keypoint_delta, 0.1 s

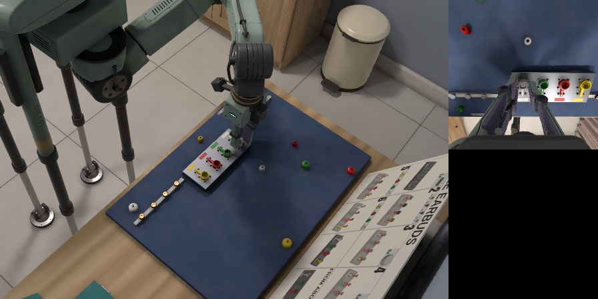R 109 950 696, 0 100 0, -63 0 -78, 19. Base. Camera 1006, 6 82 57, 100 -8 0

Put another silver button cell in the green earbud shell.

R501492501
